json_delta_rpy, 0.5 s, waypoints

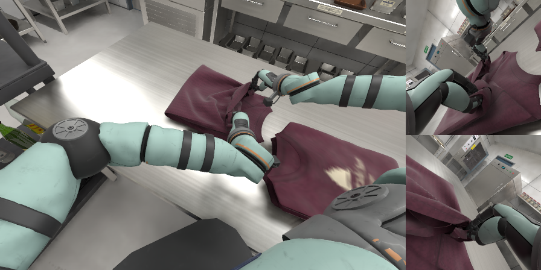R 520 -432 56, 37 -3 -93, 93 -7 37, 0, tips 10 40 102, 17 46 105, 3 46 105. L 391 -278 53, 39 -19 -90, -81 39 -44, 1, tips 14 -35 103, 18 -49 105, 3 -48 104. Base. Head -24 46. Camera 173 -36 460, 47 -28 -84, -40 -91 8

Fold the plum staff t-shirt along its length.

{"right": {"position": {"x": 5.5, "y": 2.4, "z": -11.0}, "rotation": {"roll": -0.1, "pitch": -0.4, "yaw": 0.0}, "thumb": {"thumb_x": 3.9, "thumb_y": 11.6, "thumb_z": -5.3}, "index": {"index_x": -1.0, "index_y": -13.1, "index_z": -5.6}, "middle": {"middle_x": 1.0, "middle_y": -6.2, "middle_z": -3.1}}, "left": {"position": {"x": 4.4, "y": 12.4, "z": -8.6}, "grip": 0.00, "thumb": {"thumb_x": 0.7, "thumb_y": -13.6, "thumb_z": -5.8}, "index": {"index_x": -0.7, "index_y": 11.2, "index_z": -4.4}, "middle": {"middle_x": 0.4, "middle_y": 4.2, "middle_z": -2.2}}, "head": {"pan": 0.1, "tilt": 0.0}}
